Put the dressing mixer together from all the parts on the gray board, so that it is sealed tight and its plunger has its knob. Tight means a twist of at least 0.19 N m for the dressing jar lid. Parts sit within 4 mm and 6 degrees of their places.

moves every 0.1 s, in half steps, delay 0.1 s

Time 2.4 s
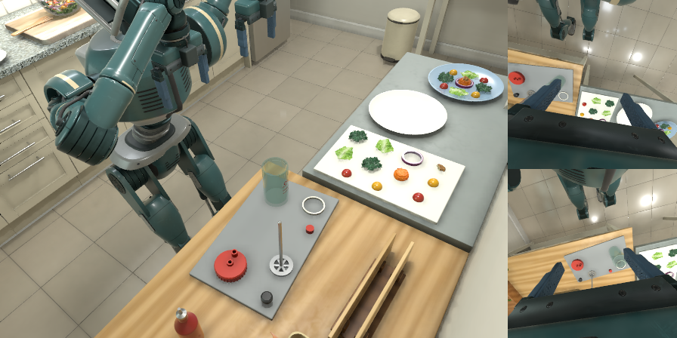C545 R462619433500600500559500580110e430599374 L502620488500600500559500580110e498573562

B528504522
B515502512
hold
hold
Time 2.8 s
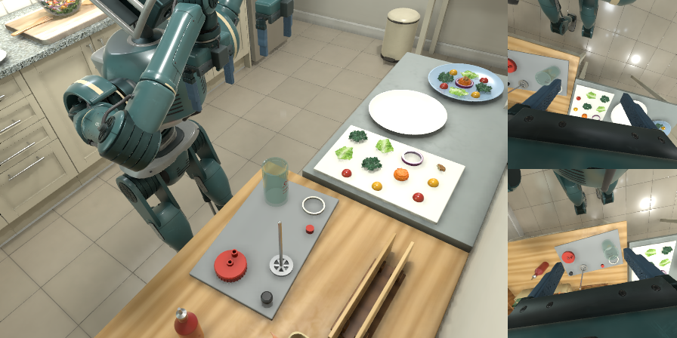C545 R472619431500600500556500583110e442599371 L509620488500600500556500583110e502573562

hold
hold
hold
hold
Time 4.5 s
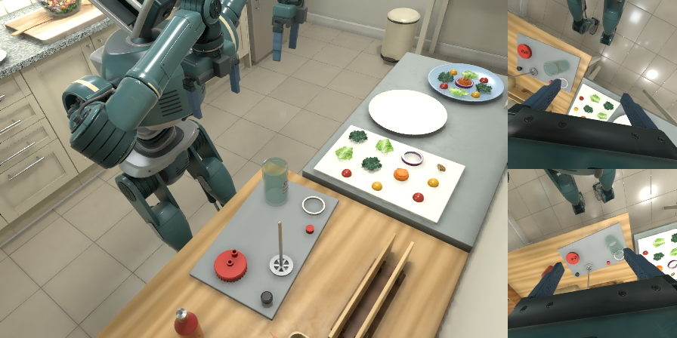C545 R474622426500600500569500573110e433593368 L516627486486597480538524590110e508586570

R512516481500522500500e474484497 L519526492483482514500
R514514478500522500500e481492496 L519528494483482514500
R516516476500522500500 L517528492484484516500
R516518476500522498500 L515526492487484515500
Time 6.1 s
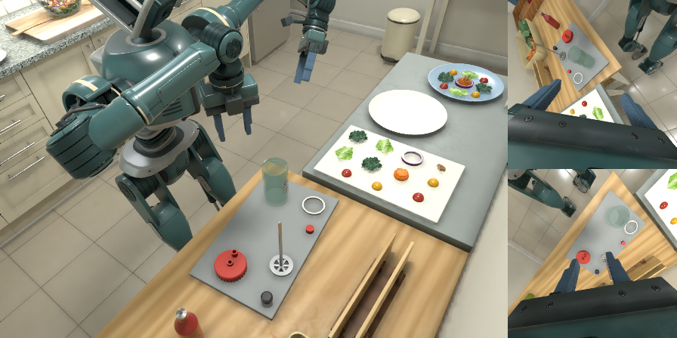C545 R484634409500600500596500527041e426596363 L526647480470574440486559580110e511610581

R514518476500524500500 L505532485488482519500
R514518476498524500500 L503534488486484520500
R513518474500524500500 L503534488488484517500
R516516476500524500500e496500498 L503532490488484517500
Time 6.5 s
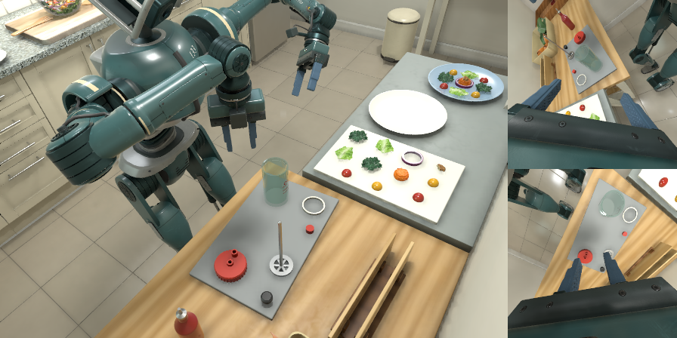C545 R487638404500600500600500508040e426598362 L526654477468563429467563571110e511620584

R515514474500524500500 L503530490488484519500
R516514476500522500500 L503532488490484519500
R516518476500524500500 L501534486490484519500
R515518474500524500500 L496532484490484521500
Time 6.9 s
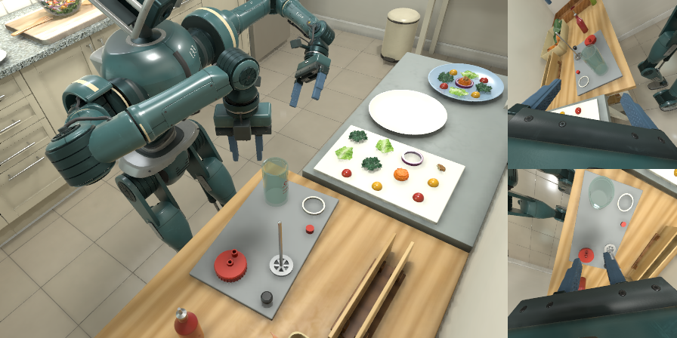C545 R490641399500600501600500491040e426598362 L527661474469553421451562561110e510628585

R515516472500524498500 L492530483488484521500
R513516473500524498500 L492532485490484519500e494524501
R513516474498524500500 L490532483490484519500e490558501
R515516474498524500500 L490528479490486521500
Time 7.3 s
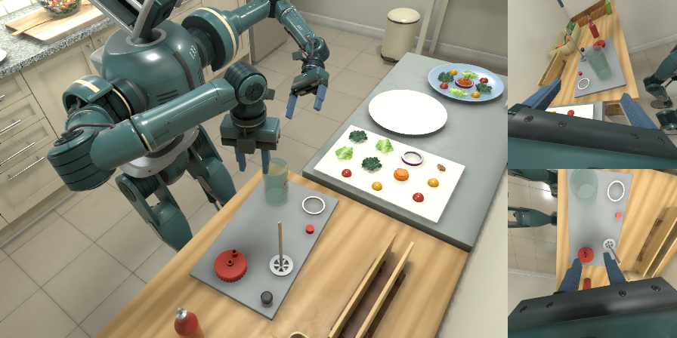C545 R494645392500600500596500470040e426600361 L525669470472540413433557547110e509635586

R517518474500522500500 L488526479490486521500
R515520472500522500500 L486528481490486521500
R513518473500524500500 L482528482490488523500
R513516474500524500500 L482526480490488523500
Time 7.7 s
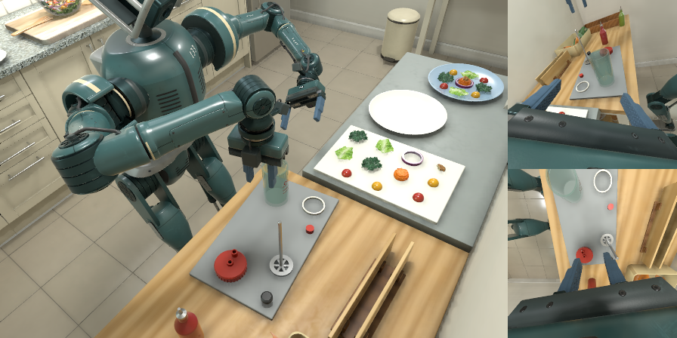C545 R497649387500600500590500456040e427602361 L522674466475530408421549537110e506647585

R515518474500524500500 L484526478492486523500
R516518476500524500500 L481524476492486523500
R516518476500522500500 L479522474490486521500
R514516476500520500500 L479520472490488523500
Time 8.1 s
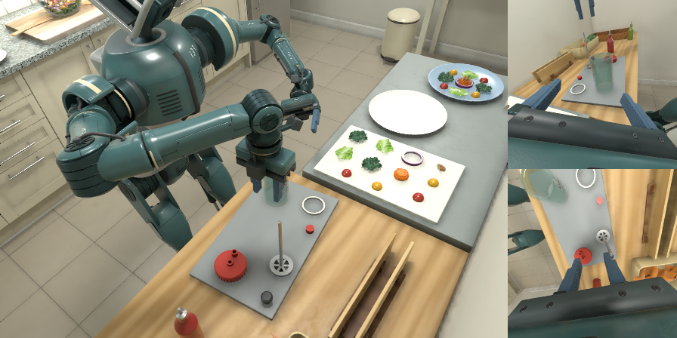C545 R500652381500600501581501441040e428604361 L518680461480520404411537526110e502658583

R514514478500520498500 L479518472492488523500
R512514481500518498500 L475516472492488523500
R510512483498516500500 L469514473492490523500
R509510485498514500500 L471512475492490523500
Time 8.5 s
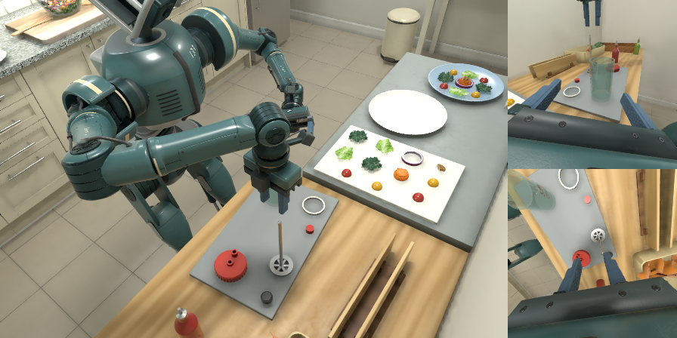C545 R503656377500600501571500430040e430605361 L513683455487510401404522515110e498667580

R507510487500512500500 L475512474492490521500
R507508487500512500500 L478510478494492519500
R505506487500510500500 L480508480496494517500
R505506491500508500500 L484506484495494513500
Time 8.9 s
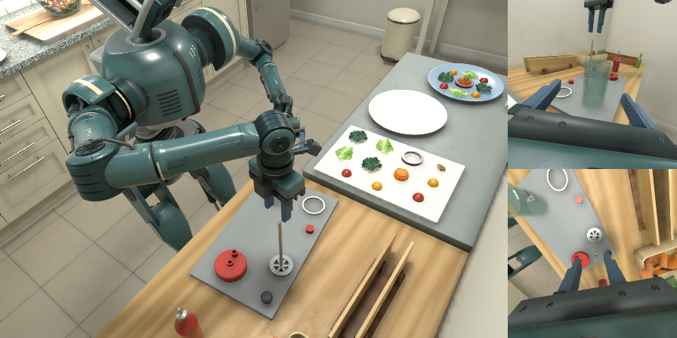C545 R504658374500600500564500423040e430606361 L507686449492503400400506508110e494675577

R503506494500506500500 L487506487495494511500
R504502496500504500500 L489504491497496508500
R504500498 L493502495
L498500498500500502500
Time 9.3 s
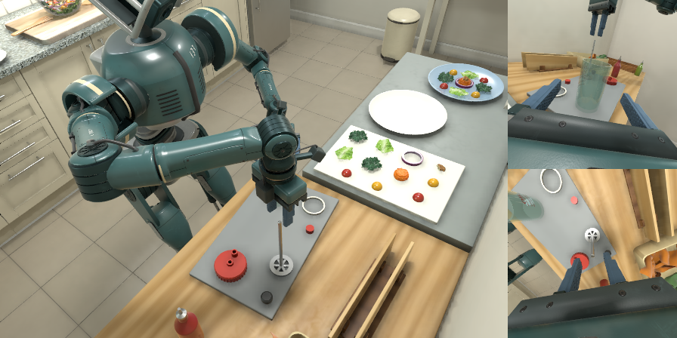C545 R505658373500600500561500421040e431606361 L505687447495500400400501505110e491679575

hold
hold
R500502500 L500502496
R498504498 L499502492
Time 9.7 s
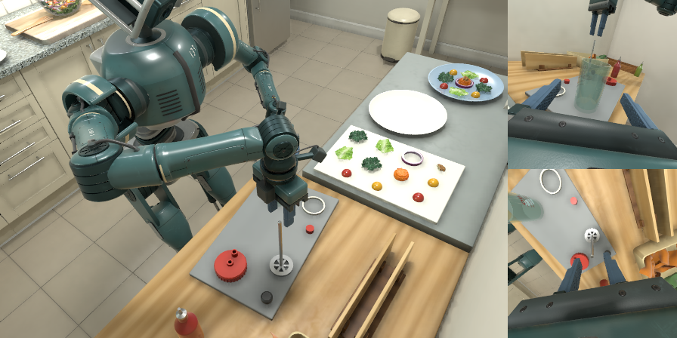C545 R505658373500600500561500421040e431606361 L505687447495500400400500505110e491679575

R498508498500502500500 L499502488
R498512498 L498502482
R500516500 L500504476
R500520500 L501504472
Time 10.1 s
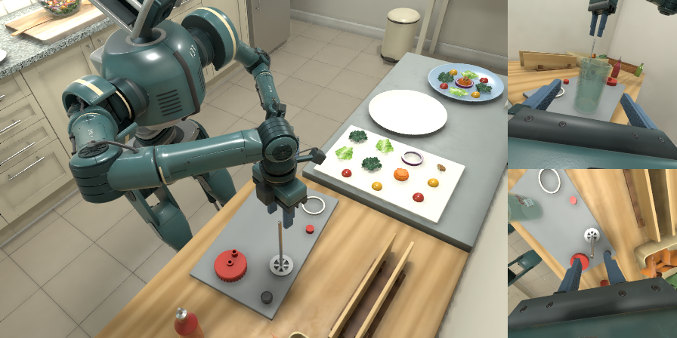C545 R505660372500600500561500421040e431608361 L505687444495500400400500505110e494680572

R498522500e498502498 L501506468
R496522498 L499506466
R500520500 L497506466
R500520500500500500483 L499506468
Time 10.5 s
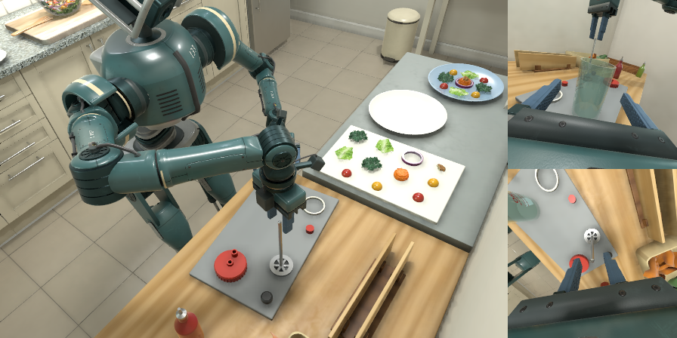C545 R505665372500600500561500421040e431609360 L505688437495500400400500505110e498683565

R502520500 L499504468
R502520500 L499506468500500500480
R500522500 L497506468
R498522500 L499506470
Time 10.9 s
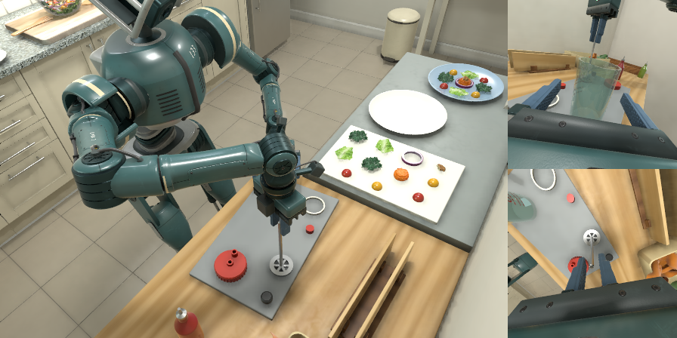C545 R505670372500600500561500421023e431611360 L504690429495500400400500505110e502685559

R498518500 L501504474
R500514500 L502502478
R500510500 L501500486
R500506500 L499502492
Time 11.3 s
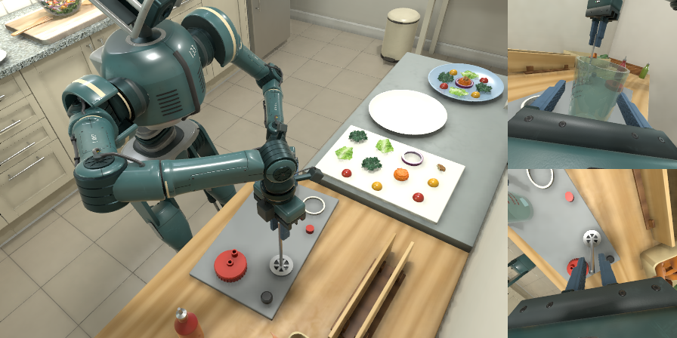C545 R505673372500600500561500421023e431612359 L504690424495500400400500505090e504686554

L500502496
hold
hold
R500500502500500500476 L498498500500498498465
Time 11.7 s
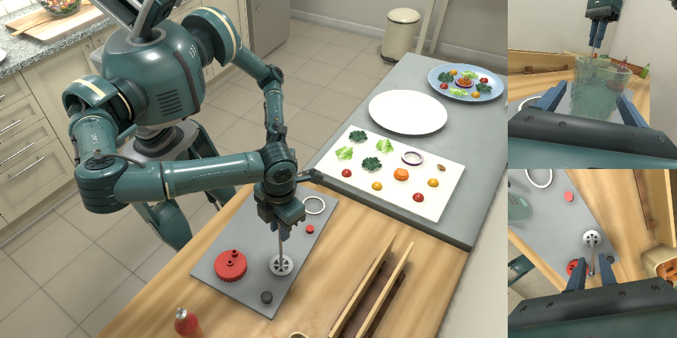C545 R505674372500600500561500421023e431612359 L504691424495500400400500505090e504686553

L496498500
hold
hold
hold
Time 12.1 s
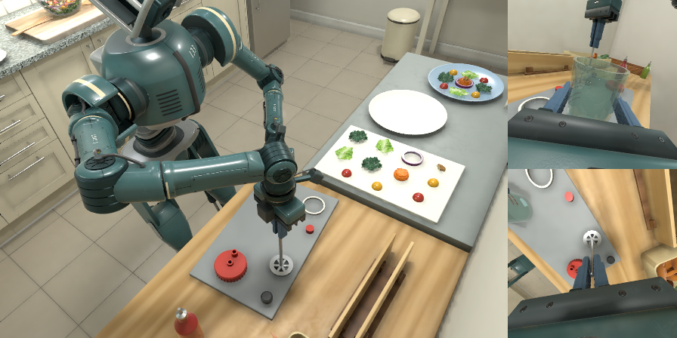C545 R505674373500600500561500421007e431612359 L504690424496500400400501504071e504686553

hold
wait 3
R500494500
R500490498
R498480500
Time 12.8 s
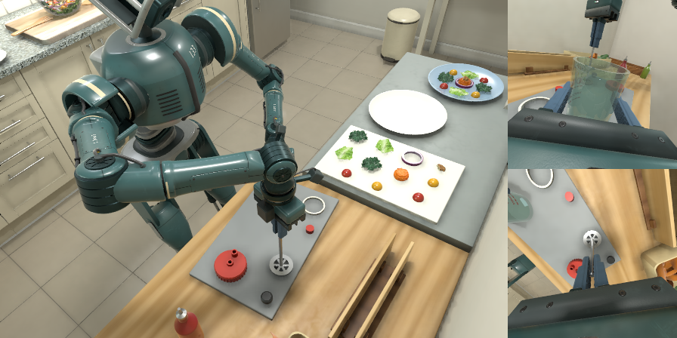C545 R505673372500600500561500421007e431612360 L504690424496500400400501504071e504686553

R498474500
R498464502
R500456502
R502448502
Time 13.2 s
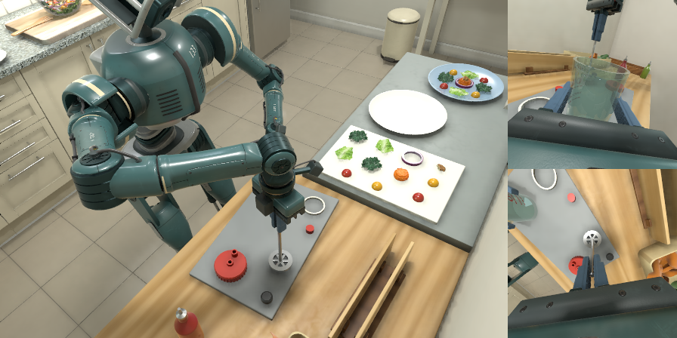C545 R504665373500600500561500421007e430609360 L504690424496500400400501504071e504686554

R502442502
R501438508
R500436516
R497436528e501466514
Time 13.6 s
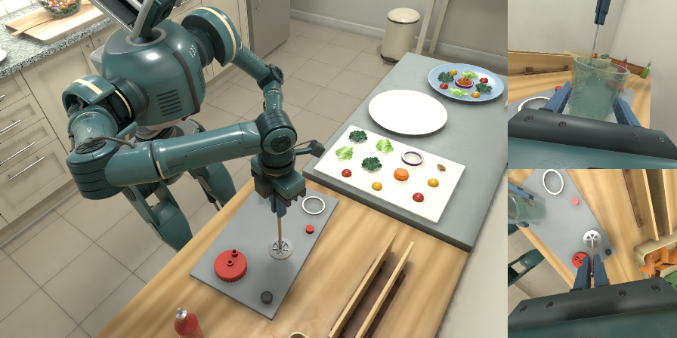C545 R504651375500600500561500420007e431604362 L504690424496500400400501504071e504686553

R496436541e504462518
R497442549
R497452551
R499466552
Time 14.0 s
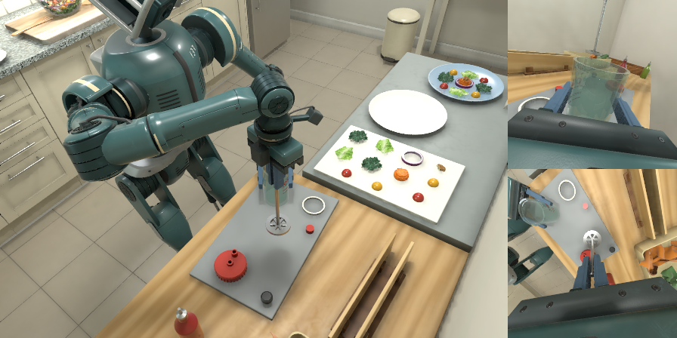C545 R504640384500600500561500421007e432597365 L504690424496500400400501504071e505686553

R502476554
R502484560
R503484564
R503486568
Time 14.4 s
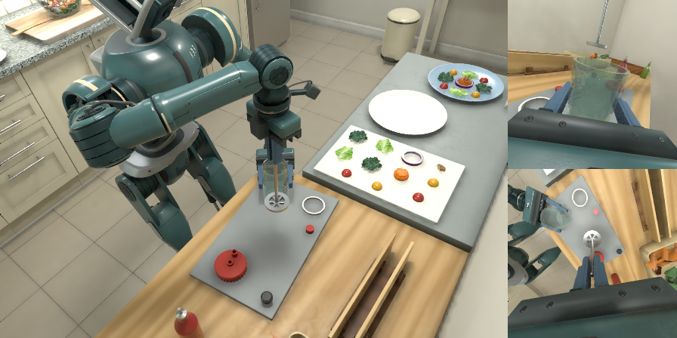C545 R504635399500600500561500420007e435593369 L504690424496500400400501504071e505686553

R503488572
R505490572
R505494570
R503502564e519484526
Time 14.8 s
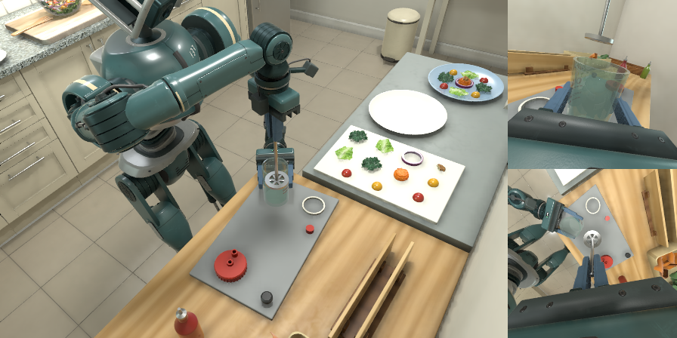C545 R505634412500600500561500420007e441590375 L504690424496500400400501504071e505686553

R500508562
R498512557
R497514547
R498514536
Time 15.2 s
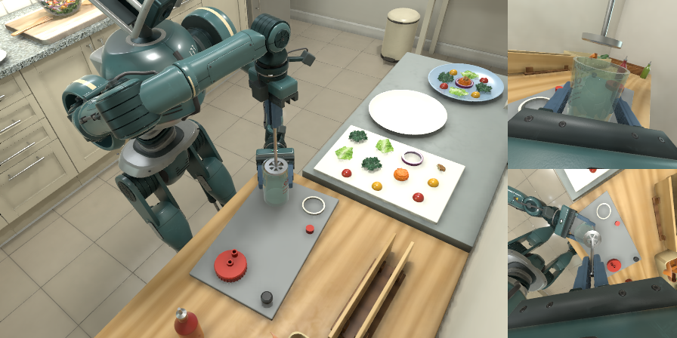C545 R504636424500600500561500421007e445588380 L504690424496500400400501504071e505686553

R501510528
R500504518
R499502510
hold
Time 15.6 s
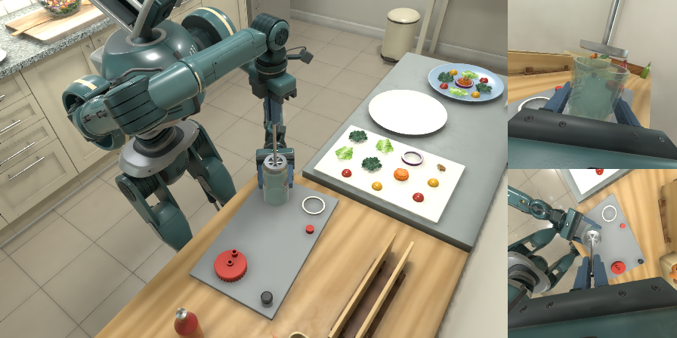C545 R504638429500600500561500420007e447588381 L504690424496500400400501504071e504686553

R500500502
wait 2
R498502500
R496506502
R498508502
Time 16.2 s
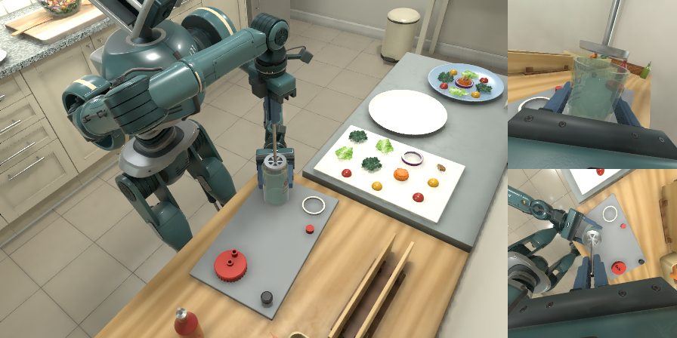C545 R504638429500600500561500421007e447589381 L504690424496500400400501504071e504686553

R500508502
R500512500
R500514498
R500516498
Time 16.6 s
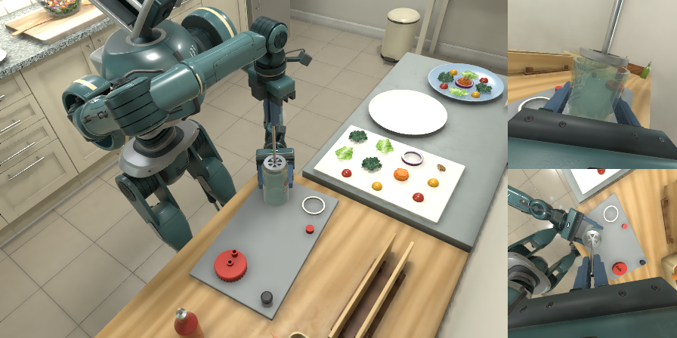C545 R504641429500600500561500421007e447590381 L504690424496500400400501504071e504686554

R500516498
R500518500
R500522500
R500528502
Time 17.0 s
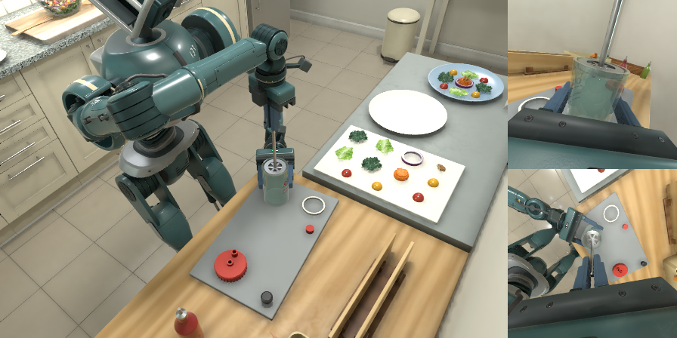C545 R504644429500600500561500421007e448591380 L504690424496500400400501504071e504686553

R502534500
R502540500
R502542500
R500546500
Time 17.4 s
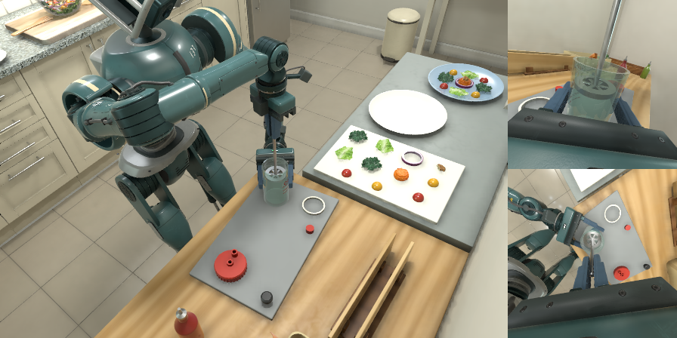C545 R504654429500600500561500421007e449595379 L504690424496500400400501504071e504686554

R500546500
R500546500
R498544500e504512498
R498540500
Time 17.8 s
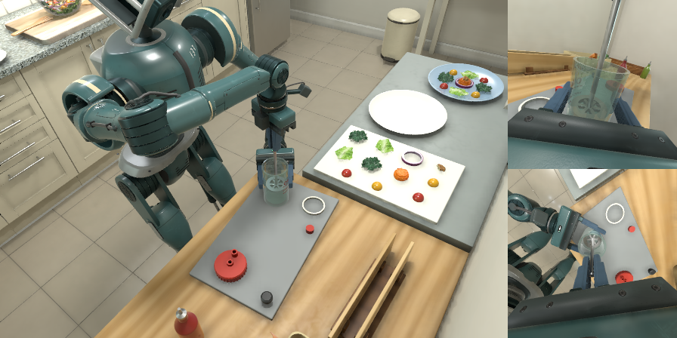C545 R504663429500600500561500421007e450599378 L504690424496500400400501504071e505686554

R498536498
R498530498
R498524500
R500516502
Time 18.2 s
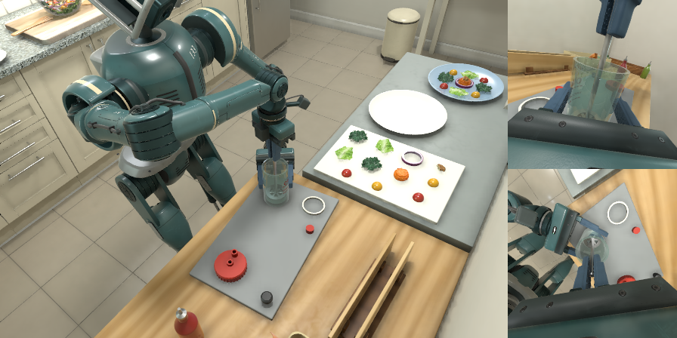C545 R504670429500600500561500421007e451602378 L504690424496500400400501504071e505686554

R500510502
R500506500
hold
hold
R500504500500500500533
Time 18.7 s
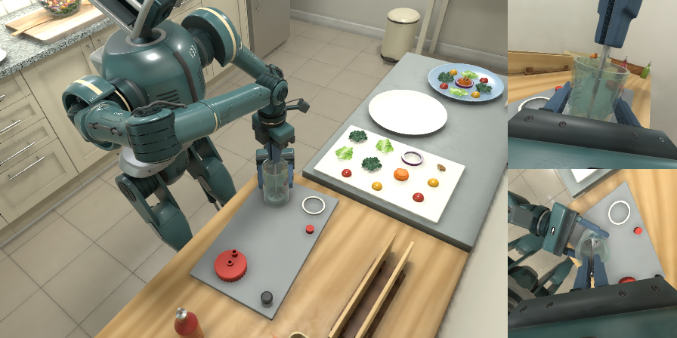C545 R504671429500600500561500421007e452602378 L504690424496500400400501504071e505686553

hold
R502500500
hold
hold
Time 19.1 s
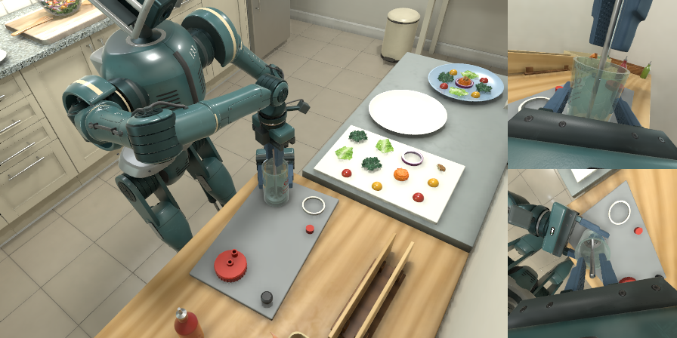C545 R504672429500600500561500421035e452602378 L504690424496500400400501504071e505686554

hold
R500494500500500500540
R500488500
R502476500500502500500
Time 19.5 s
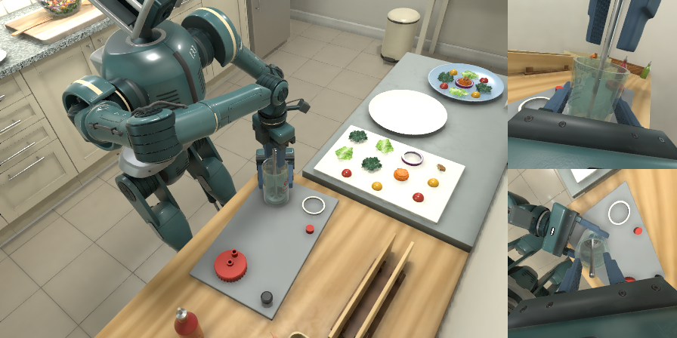C545 R504670429500600500561500421053e451602378 L504690424496500400400501504071e505686554

R502466500
R502456500500504500500
R504454500500506500500
R510464499500510500500
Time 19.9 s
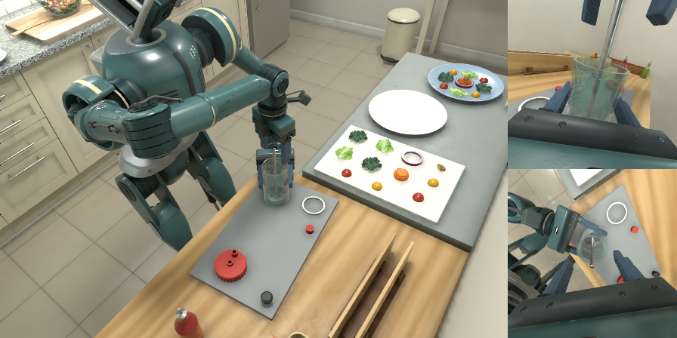C545 R505663429500600500559500419080e450598378 L504690424496500400400501504071e505686554

R516478496500514500500
R525488493500522500500
R533492491500526500500
R539496486500528500500
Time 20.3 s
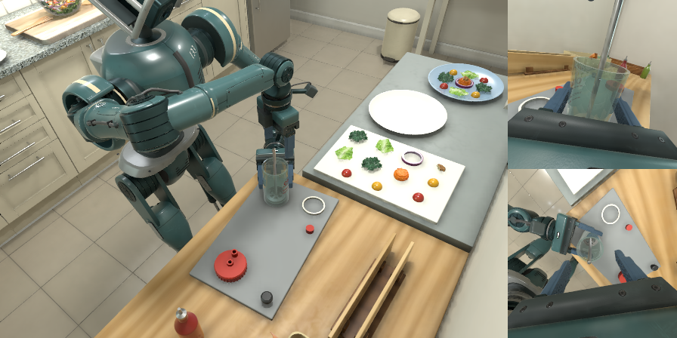C545 R509658428500600500548500412080e452597381 L504690424496500400400501504071e505686553

R543498484500528500500
R542498482500526500500
R538498482500526498500
R537506484500528498500
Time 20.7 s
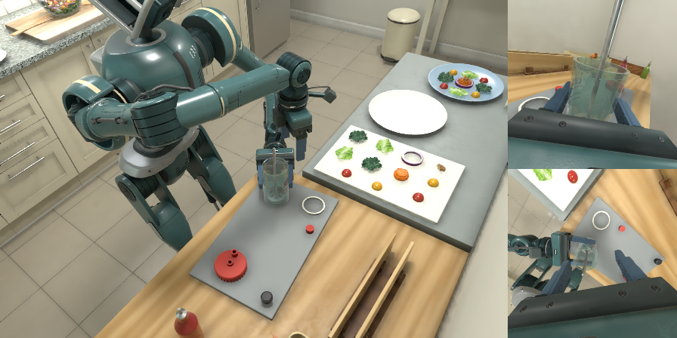C545 R518658425500600500529501404080e455598384 L504690424496500400400501504071e505686553

R537516484500528500500
R536528482500526500500
R536538480500528498500
R528548483500528500500
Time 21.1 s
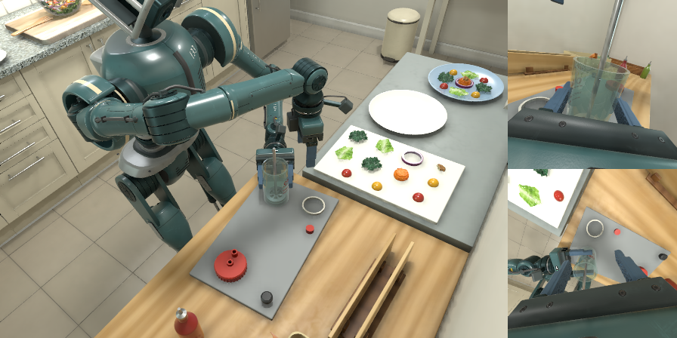C545 R525662421500600501509501400080e459602387 L504690424496500400400501504071e505686554

R523552488500526500500
R514554495500520498500e511518505
R506558497500514498500
R502560500500508500500
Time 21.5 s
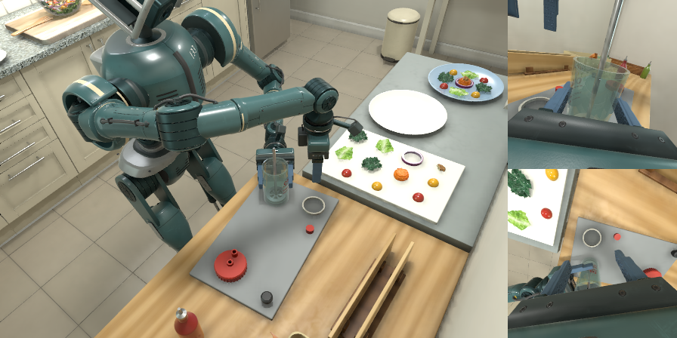C545 R530673419501600501491501400080e462607388 L504690424496500400400501504071e505686553

R502566500
R502570500500502500500
R500572502
R500570500500502500500
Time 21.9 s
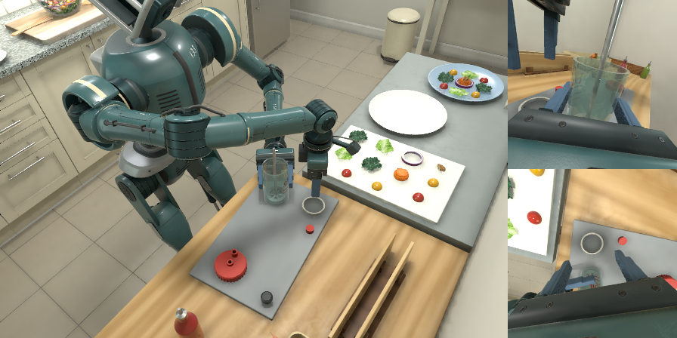C545 R530690419500600501488501401080e464615389 L504690424496500400400501504071e505686554

R500560500
R500548498
R500536500500502498500
R500526500
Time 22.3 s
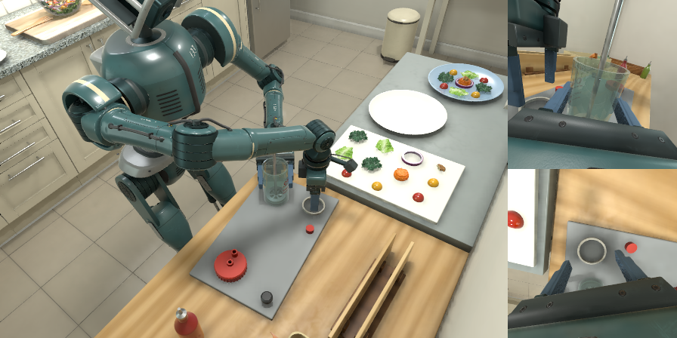C545 R530700419500600501487501401080e465621389 L504690424496500400400501504071e505686554

R500516500
hold
R500502500
hold
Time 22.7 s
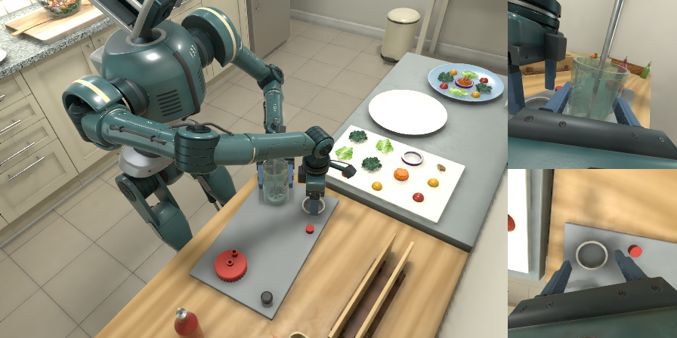C545 R530703419501600501487501401080e466622389 L504690424496500400400501504071e505686554

hold
R500504502500500500494
R500510502
R500516502
R498518500498500502500
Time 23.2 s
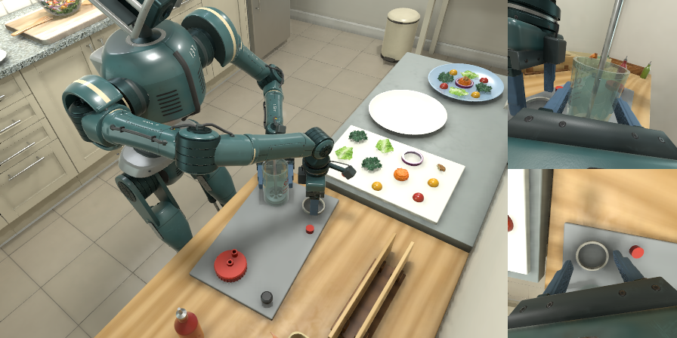C545 R530705419501600501487501401074e466624390 L504690424496500400400501504071e505686553

R498518500
R500516500
R500514500
R500512502
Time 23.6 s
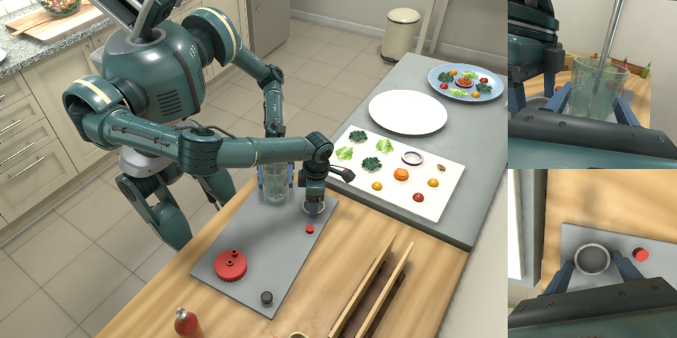C545 R530709419500600500487500401074e467626391 L504690424496500400400501504071e505686554

hold
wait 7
R500498498
R500498498500500500496
R500498498
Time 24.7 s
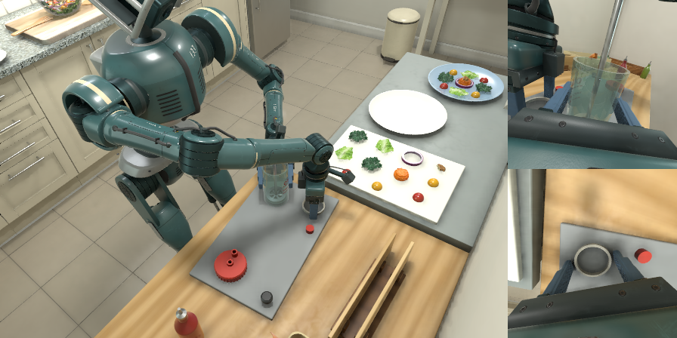C545 R530709419500600500487500401074e467626391 L504690424496500400400501504071e505686554

R500500500500500500496
R500500500500500500496
R500500500500500500496
R500500500500500500496
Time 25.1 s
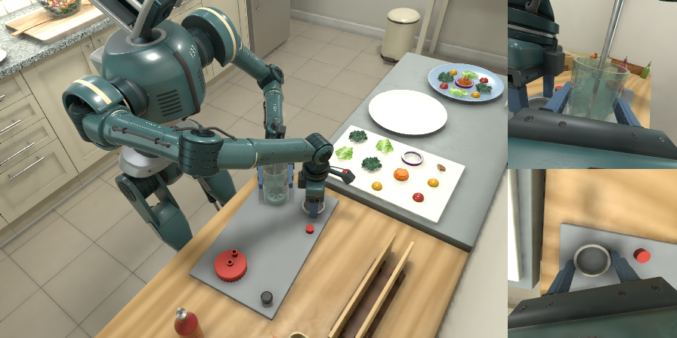C545 R530709419500600500487500401064e467626391 L504690424496500400400501504071e505686553

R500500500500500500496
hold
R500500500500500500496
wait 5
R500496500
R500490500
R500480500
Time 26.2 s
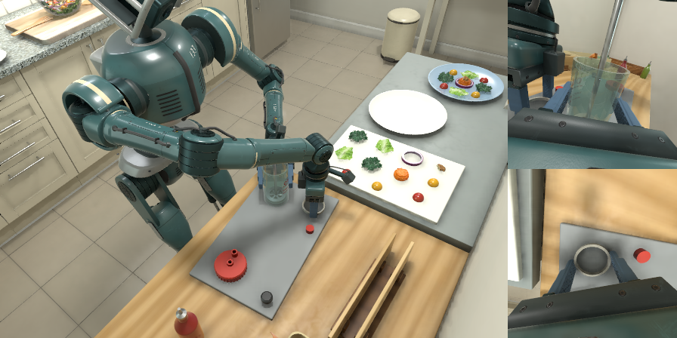C545 R530708419500600500487500401063e467625390 L504690424496500400400501504071e505686553

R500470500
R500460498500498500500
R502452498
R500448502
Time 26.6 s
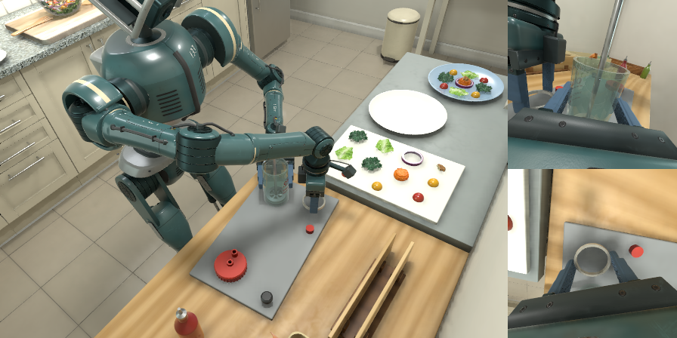C545 R530701419500600500487500401063e466621389 L504690424496500400400501504071e505686554

R498442504500498500500
R498434500
R498428496500496500500
R498428498502492500500
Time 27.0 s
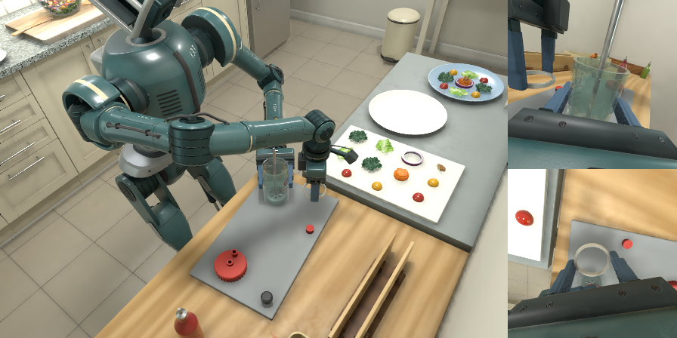C545 R530688419501600500489500401063e463613388 L504690424496500400400501504071e505686554

R498432502500488500500
R497436506500482502500e490464505
R493438511500474502500
R485440512500470500500
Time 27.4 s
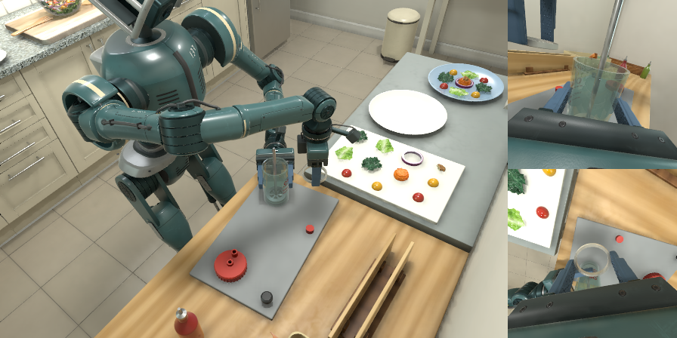C545 R529671420500600500503500400063e462606388 L504690424496500400400501504071e505686553

R479442508500470500500
R474450505500470500500
R472460505500472500500
R473468507500472500500
